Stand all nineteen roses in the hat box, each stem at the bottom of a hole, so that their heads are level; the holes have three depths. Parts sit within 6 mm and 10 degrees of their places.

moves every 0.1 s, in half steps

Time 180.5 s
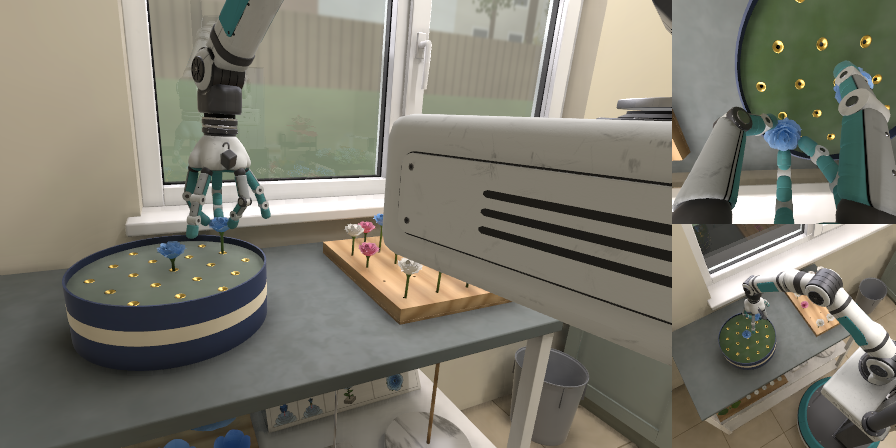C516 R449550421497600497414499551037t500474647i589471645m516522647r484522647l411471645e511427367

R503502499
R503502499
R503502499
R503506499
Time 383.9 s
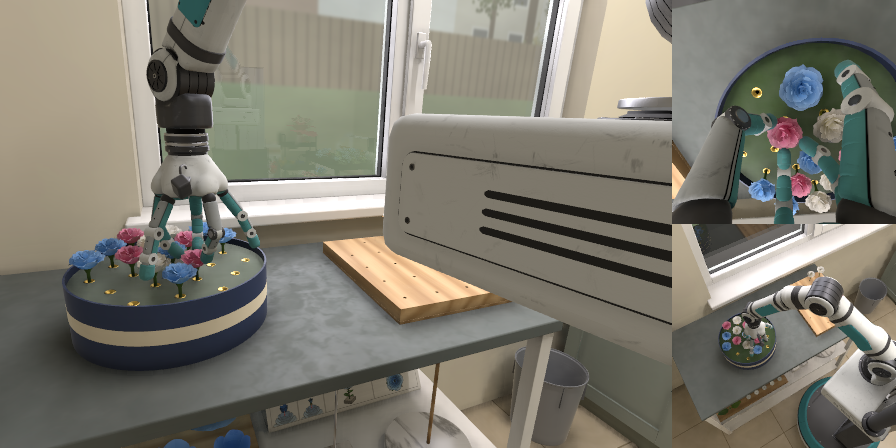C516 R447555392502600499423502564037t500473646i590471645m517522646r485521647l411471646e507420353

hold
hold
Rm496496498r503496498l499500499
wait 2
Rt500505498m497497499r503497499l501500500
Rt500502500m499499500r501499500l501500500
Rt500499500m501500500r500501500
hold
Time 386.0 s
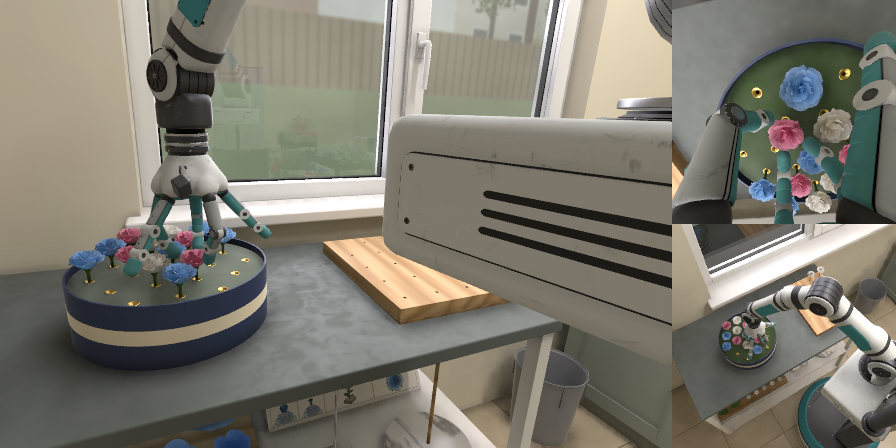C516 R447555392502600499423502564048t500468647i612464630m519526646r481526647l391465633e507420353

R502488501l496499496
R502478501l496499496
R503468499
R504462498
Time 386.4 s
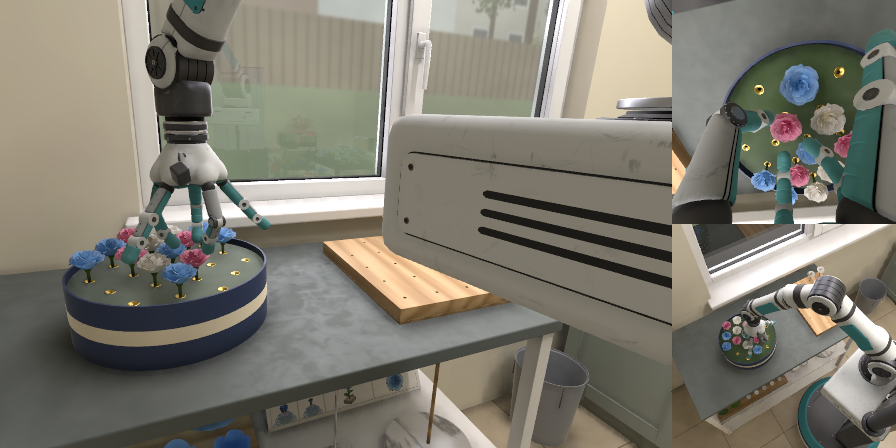C516 R447550392502600499423502564048t500468647i612463630m519526646r481526647l391465633e508417352

R506450499
R511442505t500498500m501502500r499502500
R533448516t500496500m502503500r498503500
R556462528
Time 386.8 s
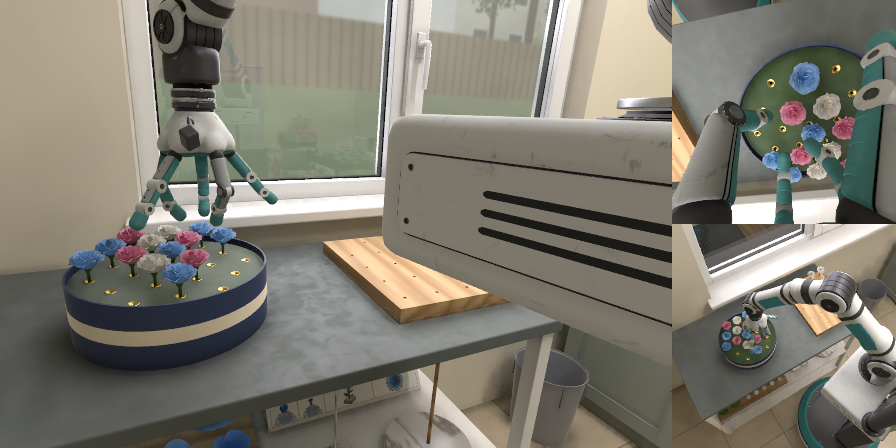C516 R452539394501600500423501564052t500465647i612463629m520528646r480528647l391465633e514411350

R572478540499500502500r498502500
R580492546
R583498545502500501500
R586498544
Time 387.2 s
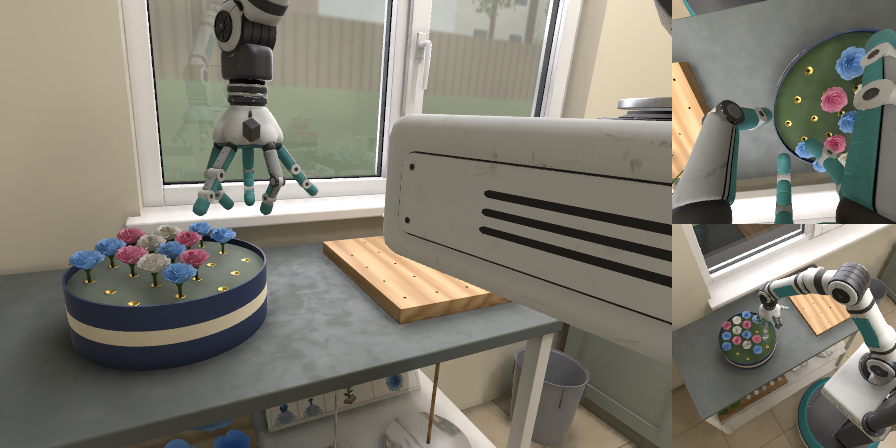C516 R469538404500600500423500564055t500464647i612463629m521529646r479529647l391465633e523406353

R587500545
R586500547500500500500
R585500546501500503500
R583500545
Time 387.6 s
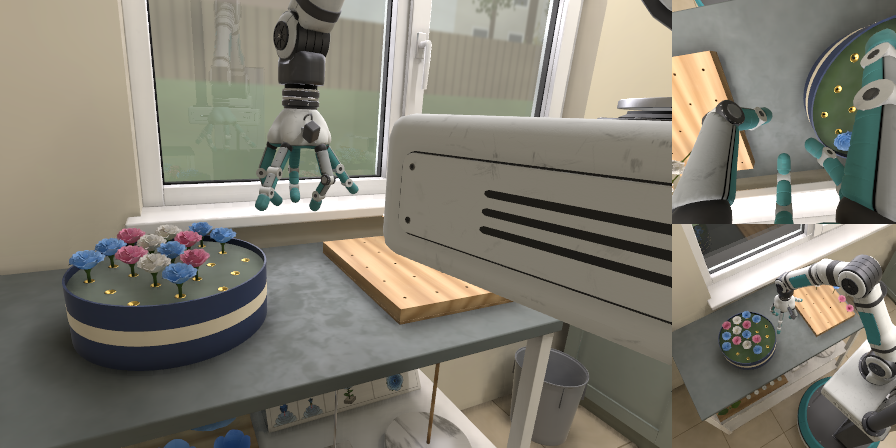C516 R487538414498600500423499564056t500464647i612463629m521529646r479529647l391465633e532404357

R582498547
R582498547
R583498548
R585500546502500501500
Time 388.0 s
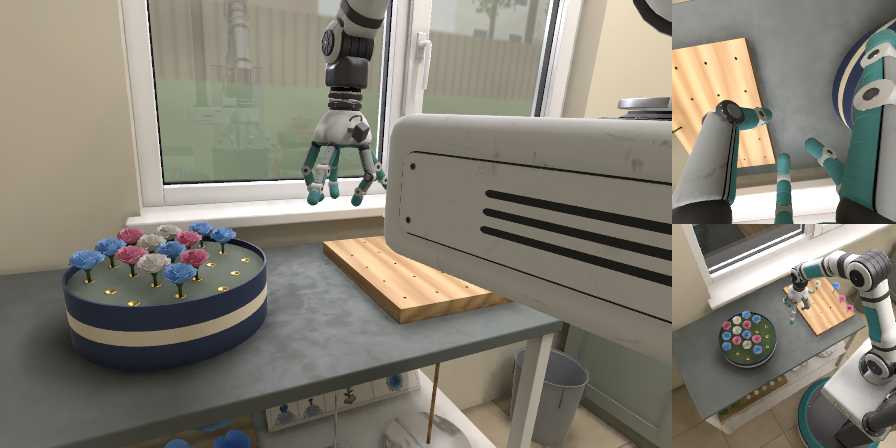C516 R505538425498600500423499564056t500464647i612463629m521529646r479529647l391465633e540403361

R583500548
R583496548
R582498547502500501500
R581500544
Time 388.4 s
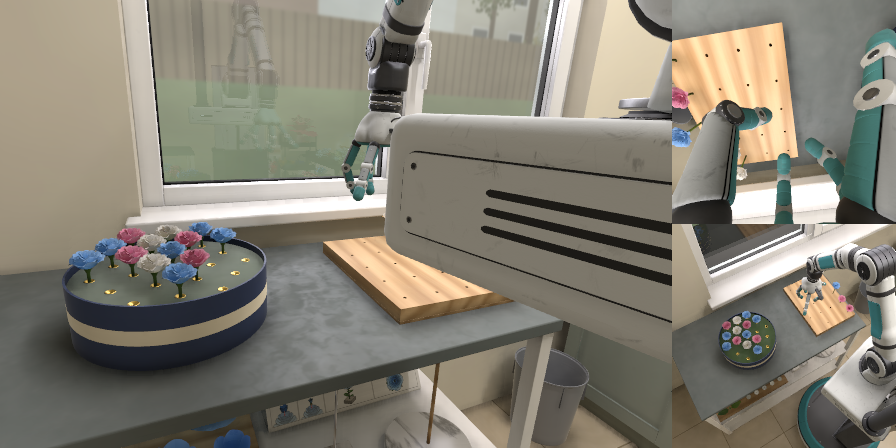C516 R523538436496600500423497564056t500464647i612463629m521529646r479529647l391465633e548404366

R581500544
R581498544500500500500
R583500545
R585500546502502501500
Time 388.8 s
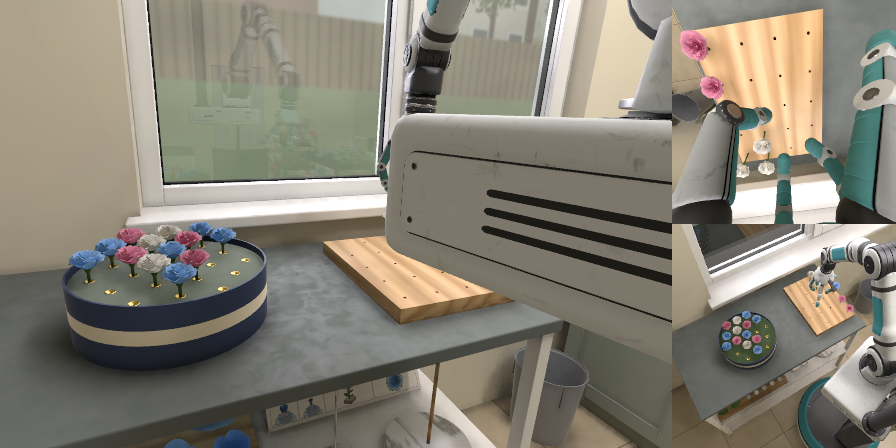C516 R541538446496600500423497564056t500464647i612463629m521529646r479529647l391465633e555406371

R584502543
R582502542502500501500
R583500545
R582500547
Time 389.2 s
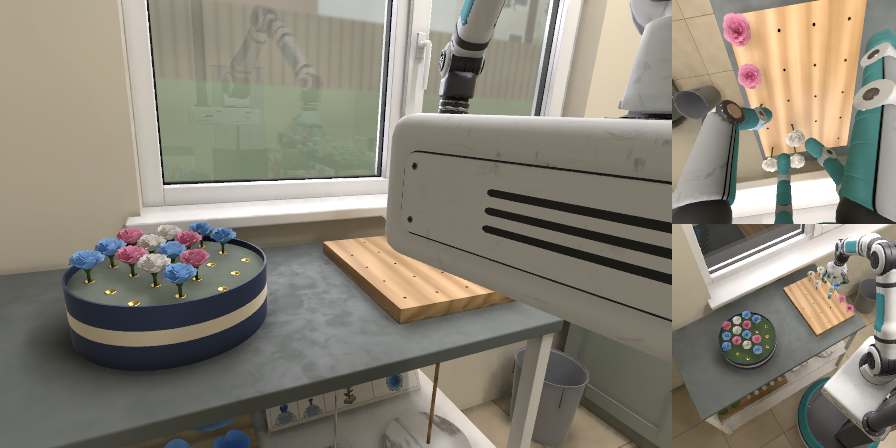C516 R559539456495600501423495564056t500464647i612463629m521529646r479529647l391465633e563410376

R571516542500500500500
R557534533
R533548519
R512552507
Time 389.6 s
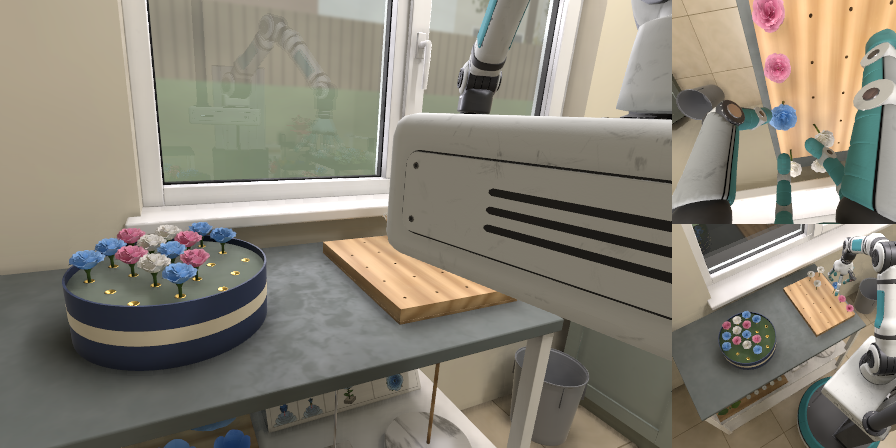C516 R570547463494600500423495564056t500464647i612463629m521529646r479529647l391465633e569418384

R500548500
R498540496
R498530496
R498520496
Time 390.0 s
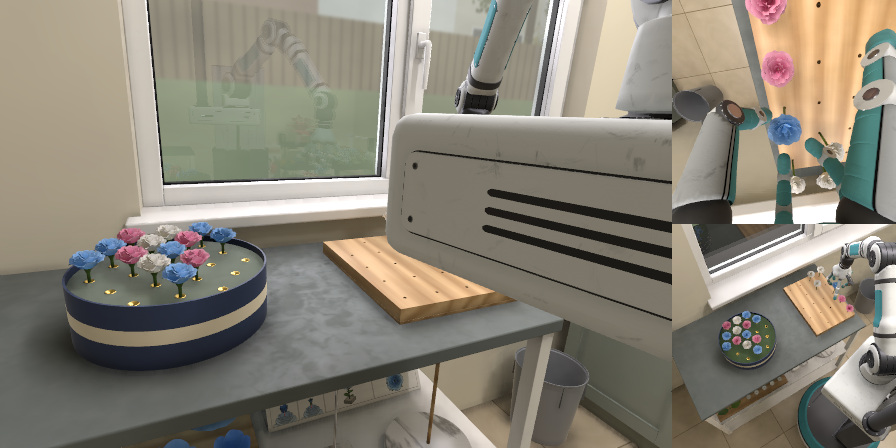C516 R569556463495600501423496564056t500464647i612463629m521529646r479529647l391465633e569423388

R499510497
R499502497
hold
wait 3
R498498496
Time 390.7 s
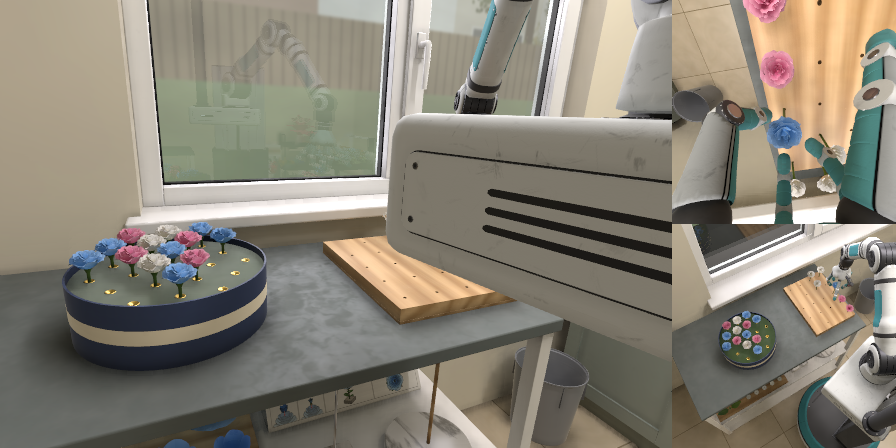C516 R569557463495600501423495564056t500464647i612463629m521529646r479529647l391465633e569424388

hold
hold
hold
R502496501t500503500m498498500r503497500
R502496504t500507500m496495500r505494500
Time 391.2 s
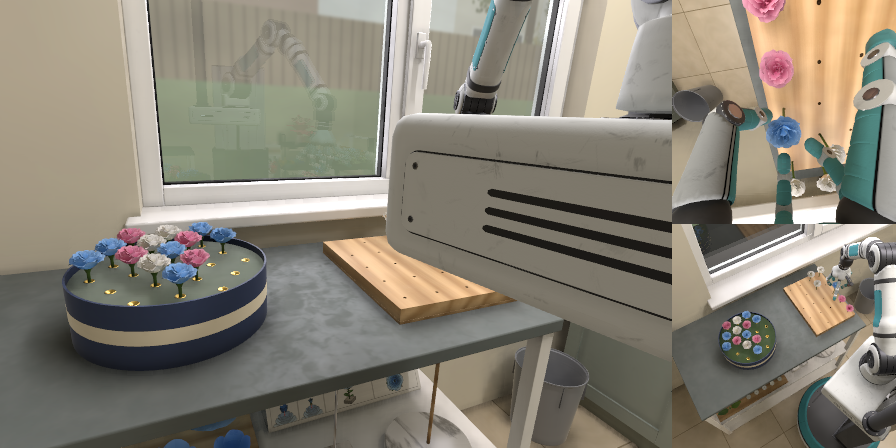C516 R569557463495600501423495564053t500465647i612463629m520528646r480528647l391465633e569424388

Rt500510500m494493500r506491500
Rt500510500m494492500r503495499
R501498498t500505500m497496500r503495499
Rt500502499m500498499r501498499
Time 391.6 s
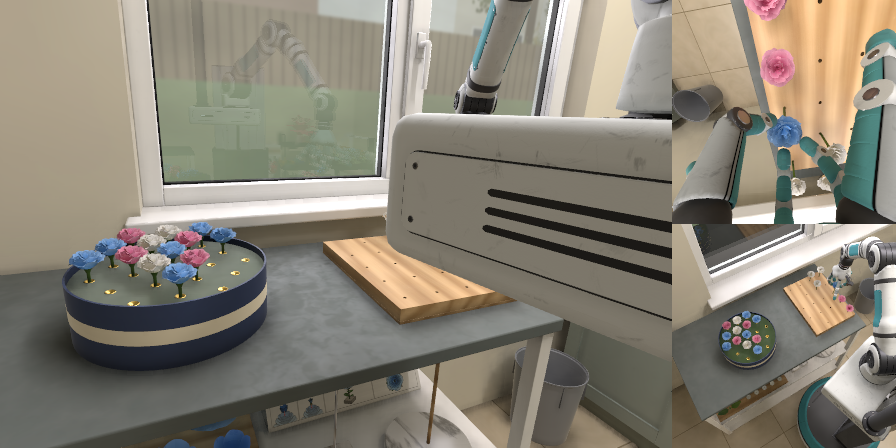C516 R569557463495600501423495564039t500473648i612463629m516524647r484522647l391465633e569424388

Rt500505497i496501503m498495497r503496498l498499498
Rt500506496i494502505m497494497r503496498l502501502
R501496498t500504498i494502505m498496498r502498499l504501503
R501488498i494502505
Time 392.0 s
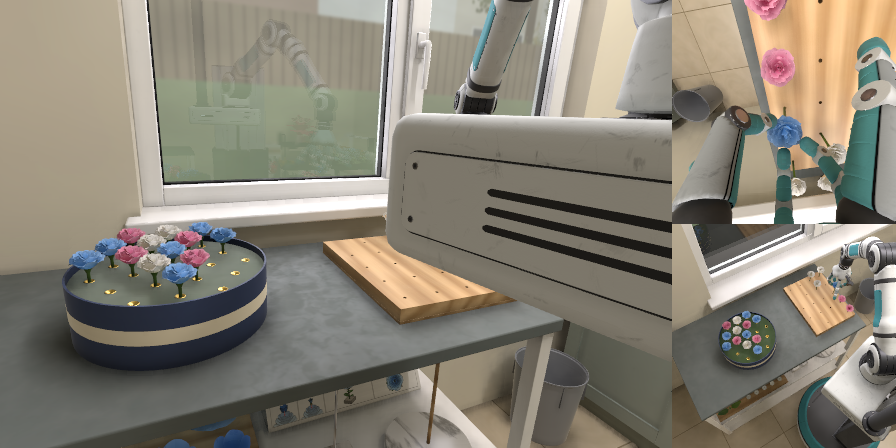C516 R569557464495600501423495564038t500473646i607465634m517524646r485521646l395466636e569424388

R502478497i494502505l502501502
R500468496t500505498i494502504m498496498l504501503
R499460497i494502504m498495498r502498499l505502504
R499448497t500506498i494502504m497494498r503497499l504501503
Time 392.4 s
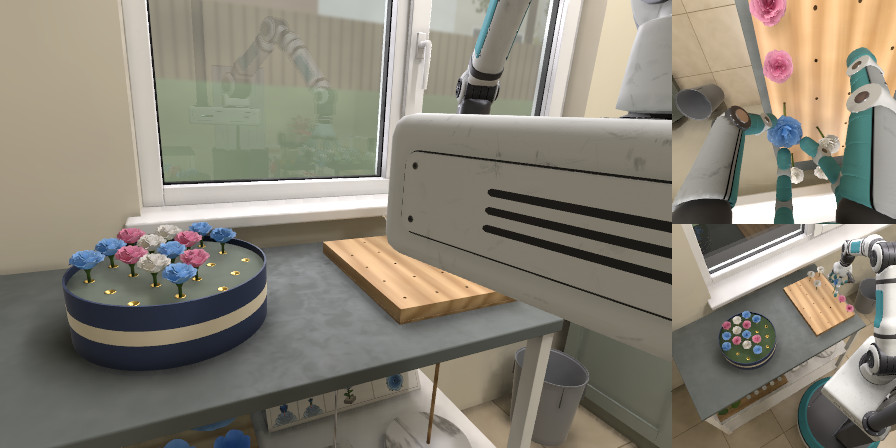C516 R569549463495600501423495564038t500473646i600467639m517523646r485521646l399467639e569421386

R497440493i493502504l503501502
R483440482i493502504
R464446468t500504498m498496498r501499499l501500500
R442462457i499501500
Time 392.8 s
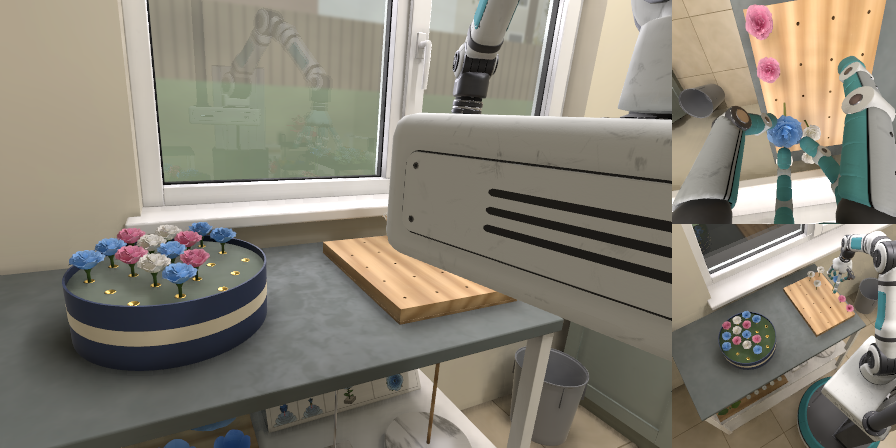C516 R564537459495600501423495564038t500473647i593470643m517523646r485521646l401468640e567413379

R429480451i502500499
R426492449l502501501
R427496447498500499500m498495498r501498499
R428494445t500505498i499500500m497495498r502497499l504501502
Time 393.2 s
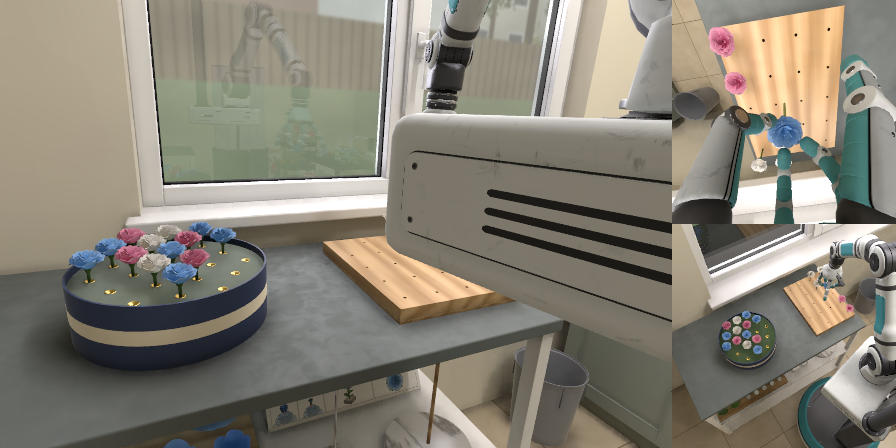C516 R547536448496600501423496564039t500473646i595469642m517523646r485521646l403469641e560406372

R427492443500500500500t500506498i497501501m497494498l505501503
R429492444500500500500i496501502l505502503
R429492444i497501502l505502503
R430492446498500499500i497501502
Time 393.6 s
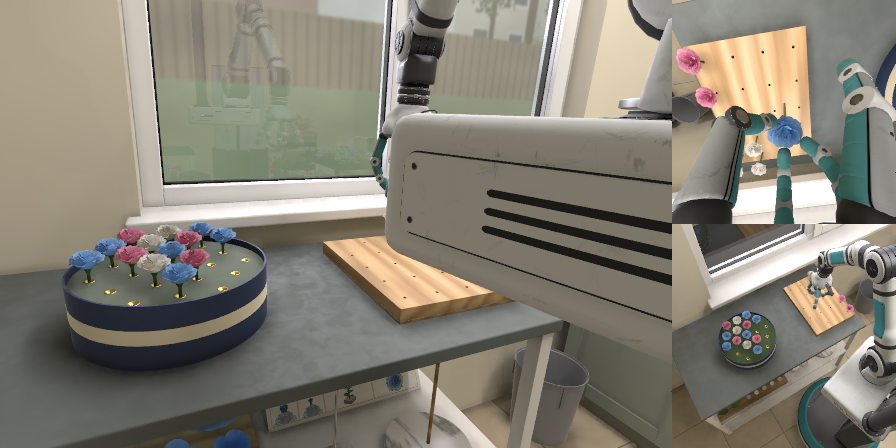C516 R531534435497600501423497564038t500473646i591470644m517523646r485521646l408470644e553402364

R429494448t500504498i500500501m498496498r501499499l501500500
R429496448i502499499l498499499
R429494448500500500500i504499498l496499498
R430494446l496499498
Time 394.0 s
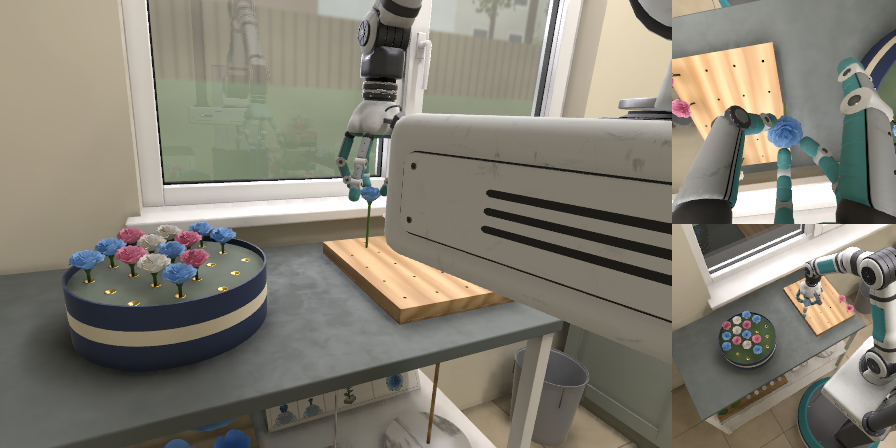C516 R515533424498600501423498564039t500473646i593470643m517524646r485521646l407470643e547399358

R428494445t500505498m497495498r501498499l498500499
R428496445498498499500i499500500m497494498r502497499l501500500
R427496447t500506498i498501501l503501501
R427494447i497501502
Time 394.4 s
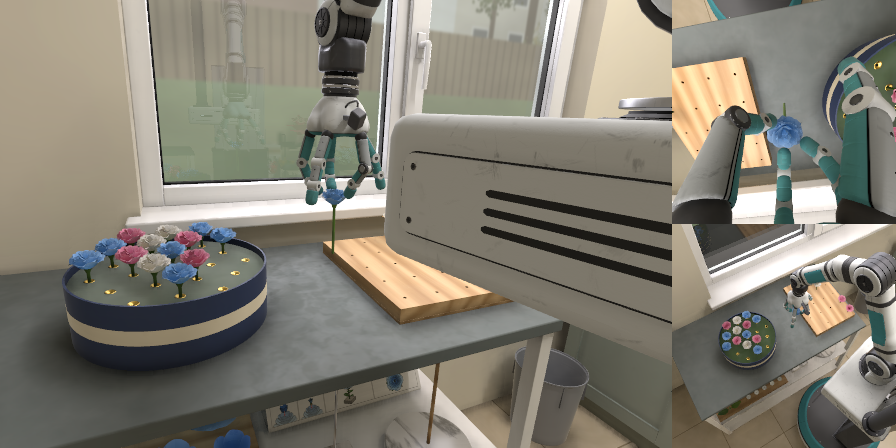C516 R499533412499600500423499564038t500473646i593470643m517523646r485521646l408470644e541398353

R429492448i497501501l503501501
R430492446i497501501
R431492445498500499500
R431494445
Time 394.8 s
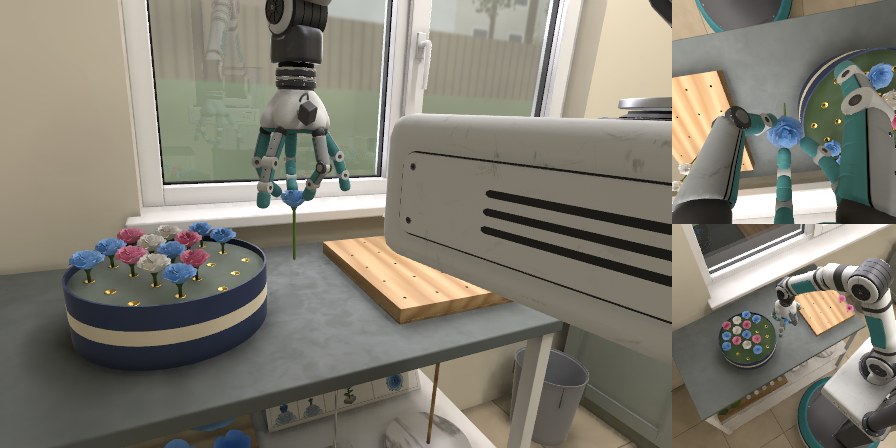C516 R483531400500600500423500564038t500473646i589471645m517523646r485521646l410471644e535398348

R430494446
R433496449
R435498452
R444496458
